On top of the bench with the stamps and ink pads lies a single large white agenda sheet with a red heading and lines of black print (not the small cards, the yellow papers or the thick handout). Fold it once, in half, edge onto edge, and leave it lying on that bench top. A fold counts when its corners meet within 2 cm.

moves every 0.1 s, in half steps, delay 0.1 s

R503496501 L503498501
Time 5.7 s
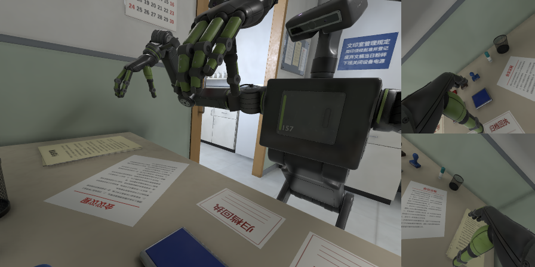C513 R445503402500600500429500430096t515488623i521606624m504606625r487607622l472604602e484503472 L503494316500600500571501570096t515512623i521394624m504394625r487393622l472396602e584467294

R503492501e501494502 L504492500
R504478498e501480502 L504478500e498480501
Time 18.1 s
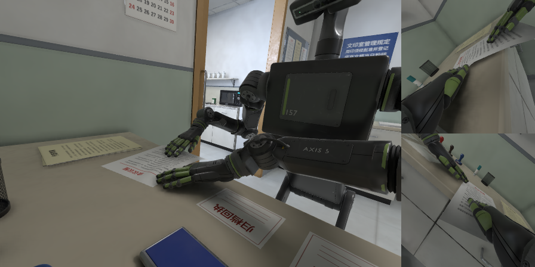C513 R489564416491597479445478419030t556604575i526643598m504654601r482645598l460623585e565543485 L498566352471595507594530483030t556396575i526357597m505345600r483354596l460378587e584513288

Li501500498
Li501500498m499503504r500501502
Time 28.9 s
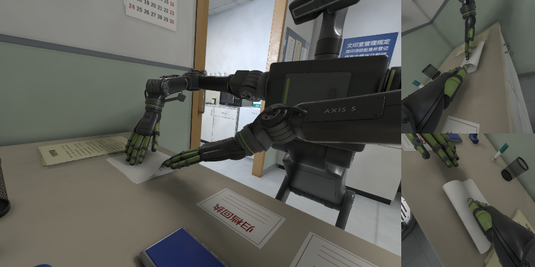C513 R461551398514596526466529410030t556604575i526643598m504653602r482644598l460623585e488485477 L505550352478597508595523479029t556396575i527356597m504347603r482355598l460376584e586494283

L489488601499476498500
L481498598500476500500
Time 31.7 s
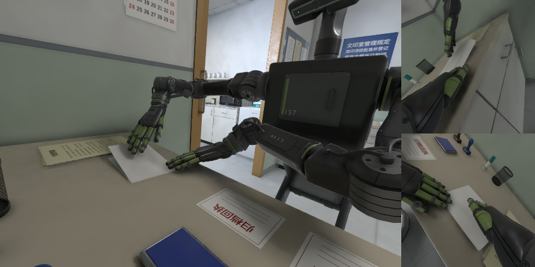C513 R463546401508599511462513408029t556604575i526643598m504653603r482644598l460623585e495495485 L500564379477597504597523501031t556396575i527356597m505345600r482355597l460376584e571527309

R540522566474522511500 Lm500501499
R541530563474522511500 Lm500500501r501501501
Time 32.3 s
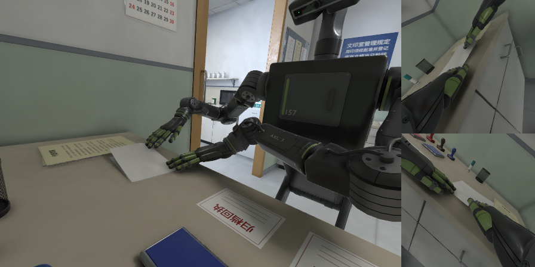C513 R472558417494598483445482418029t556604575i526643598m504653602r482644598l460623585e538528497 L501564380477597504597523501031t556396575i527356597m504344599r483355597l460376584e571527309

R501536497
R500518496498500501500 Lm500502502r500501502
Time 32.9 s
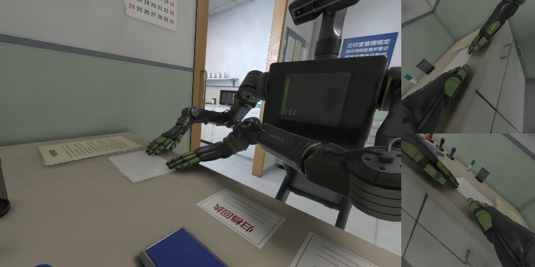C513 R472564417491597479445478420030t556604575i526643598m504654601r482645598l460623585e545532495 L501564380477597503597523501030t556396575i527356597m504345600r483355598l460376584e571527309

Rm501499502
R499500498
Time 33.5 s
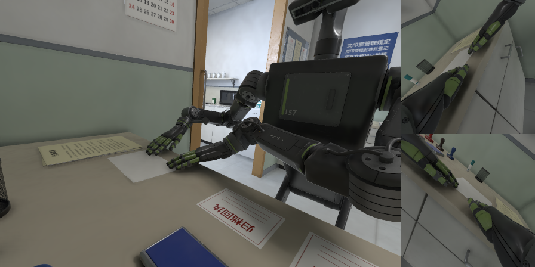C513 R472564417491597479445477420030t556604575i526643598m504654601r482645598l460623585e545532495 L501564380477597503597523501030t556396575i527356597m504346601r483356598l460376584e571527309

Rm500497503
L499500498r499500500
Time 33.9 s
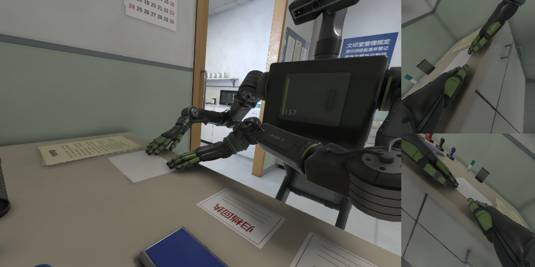C513 R472564417491597479445477420030t556604575i526643598m504654601r482645598l460623585e545532495 L501564380477597503597523501030t556396575i527356597m504347602r482356598l460376584e571527309

R501488497 L501462497m500501501
R502476499 L501452497m499499498
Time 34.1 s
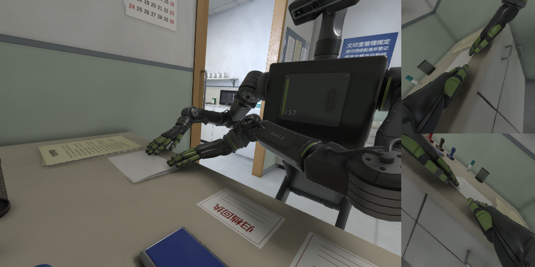C513 R472564417492597479445478420030t556604575i526643598m504654601r482645598l460623585e545532495 L501561380477597504597522501029t556396575i527356597m505349605r482355598l460376584e571527309

R500462500 L499440498m499498497
R501452497m500501499 L504436498
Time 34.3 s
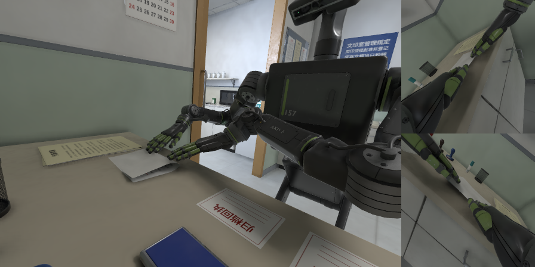C513 R472561417492597479445478420029t556604575i526643598m504652604r482645598l460623585e544532495 L501555380478597504597522501029t556396575i527356597m505348604r482355598l460376584e570526309

R499442498m500502498 L521430493e484450488
R501436502e485496500 L540430487499500498500e485422470
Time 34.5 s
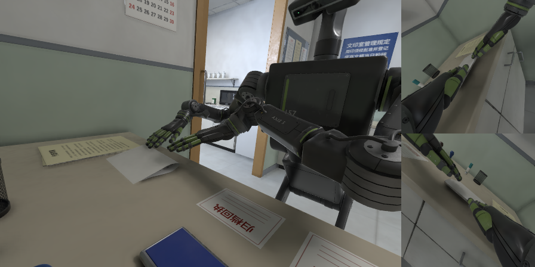C513 R472555417492597479445478419029t556604575i526643598m504652603r482645598l460623585e542530496 L502548380478597504597522501030t556396575i527356597m504347602r482355598l460376584e568523309

R504430518e491506495 L557444482500500496500r500500499e496424465
R506430539502500499500 L570460480499500494500e505438465
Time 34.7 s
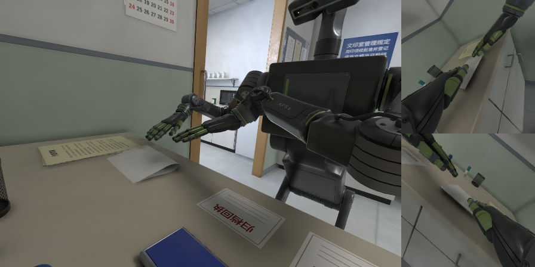C513 R472548418492597479445478419029t556604575i526643598m504653602r482645598l460623585e541529496 L507541378478598503598522501030t556396575i527356597m504347602r482355598l460376584e567515306

R507446556504500498500 L568468481e510456472
R507460567505500498500e516508497 L563472484500500496500e512472477
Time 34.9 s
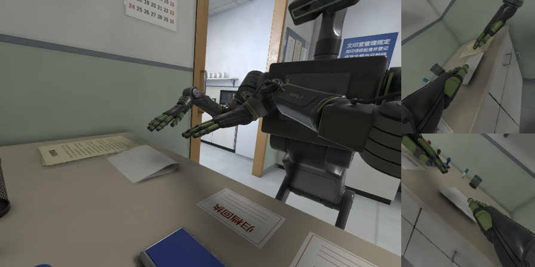C513 R472541423492598480445479419030t556604575i526643598m504653602r482645598l460623585e541529496 L514537376480598503598520501030t556396575i527356597m504347602r482356597l460376584e568508302

R507470562e512522488 L553476486500500496500
R504476555504500498500e508512494 L546478486500500496500
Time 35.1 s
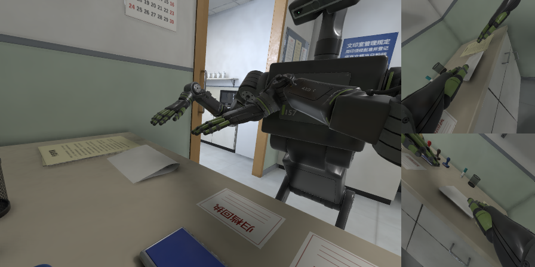C513 R473537431492598481445480419030t556604575i526643598m504653602r482645598l460623585e543530496 L521534375481598503598519501030t556396575i527356597m504347602r482355597l460376584e569505299

R505480546 L540482487
R505482537504500498500 L535484489
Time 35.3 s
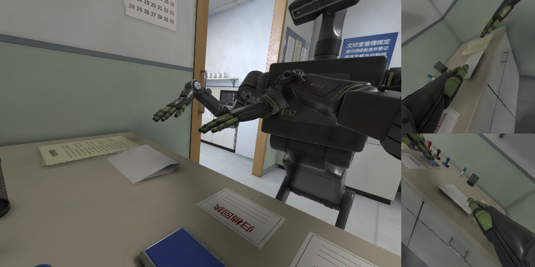C513 R474535437493598482445481419030t556604575i526643598m504653602r482645598l460623585e544532495 L526532373482598503598518501030t556396575i527356597m504347602r482355597l460376584e570504297

R502490519 L521490493499500498500
R500496504
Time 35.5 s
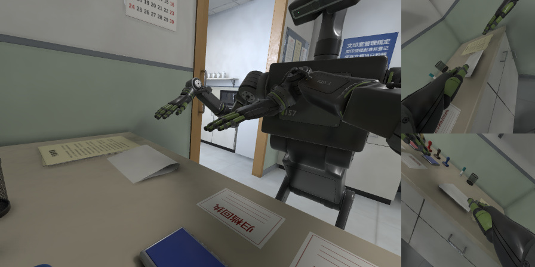C513 R474533440493598483444482419030t556604575i526643598m504653602r482645598l460623585e545531496 L529530372482598503598518501030t556396575i527356597m504347602r482355597l460376584e571503296

hold
hold
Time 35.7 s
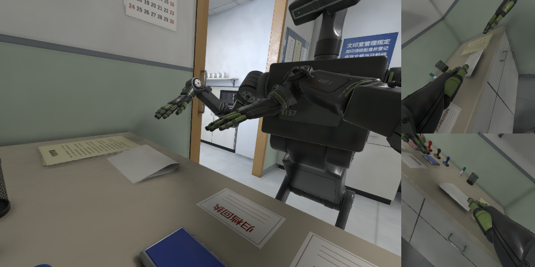C513 R474533441493598483445482419030t556604575i526643598m504653602r482645598l460623585e545531496 L529530372483598503599517502030t556396575i527356597m504347602r482355597l460376584e571503296

L501498497
hold
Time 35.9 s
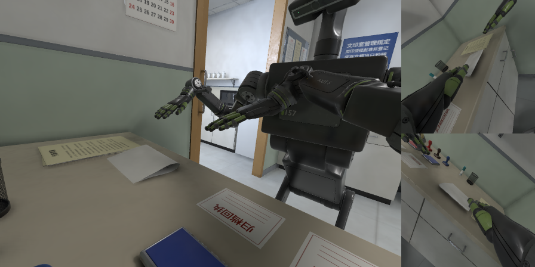C513 R474533441493598483445483419030t556604575i526643598m504653602r482645598l460623585e545531496 L529530372483598503599517501030t556396575i527356597m504347602r482355597l460376584e571503296

hold
hold
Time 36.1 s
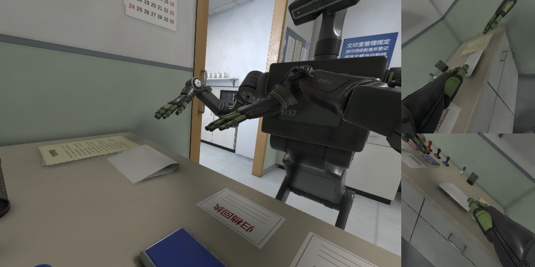C513 R474533441493598484445483419030t556604575i526643598m504653602r482645598l460623585e545531496 L529530372483598503599517501030t556396575i527356597m504347602r482355597l460376584e571503296

hold
hold
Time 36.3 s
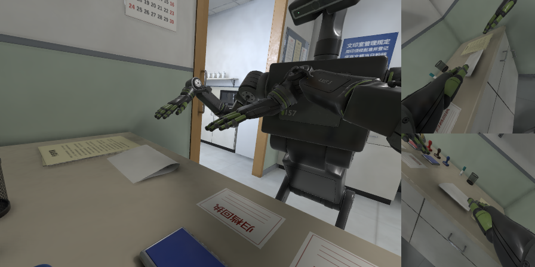C513 R474533441493598484445483419030t556604575i526643598m504653602r482645598l460623585e545531496 L529530372483598503599517501030t556396575i527356597m504347602r482355597l460376584e571503296

hold
hold
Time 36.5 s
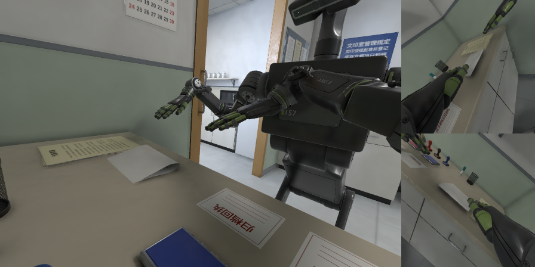C513 R474533441493598484445483419030t556604575i526643598m504653602r482645598l460623585e545531496 L529530372483598503599517501030t556396575i527356597m504347602r482355597l460376584e571503296

hold
hold
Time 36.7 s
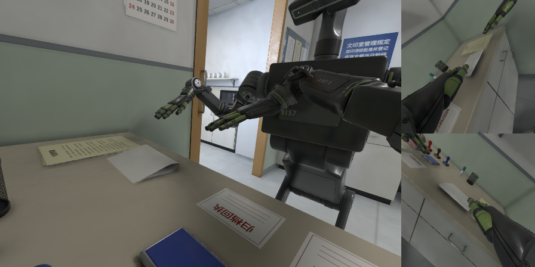C513 R474533441493598484445483419030t556604575i526643598m504653602r482645598l460623585e545531496 L529530372483598503599517501030t556396575i527356597m504347602r482355597l460376584e571503296

hold
hold
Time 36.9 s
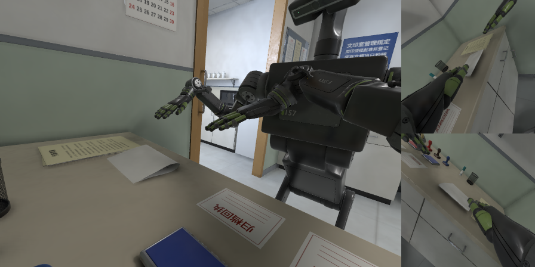C513 R474533441493598484445483419030t556604575i526643598m504653602r482645598l460623585e545531496 L529530372483598503599517501030t556396575i527356597m504347602r482355597l460376584e571503296

hold
hold
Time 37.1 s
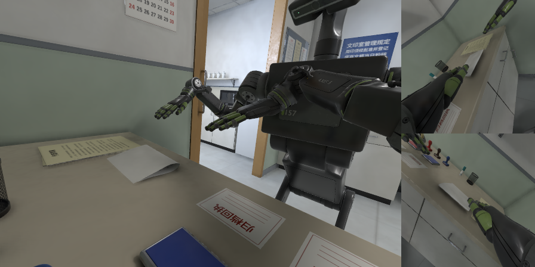C513 R474533441493598484445483419030t556604575i526643598m504653602r482645598l460623585e545531496 L529530372483598503599517501030t556396575i527356597m504347602r482355597l460376584e571503296

done
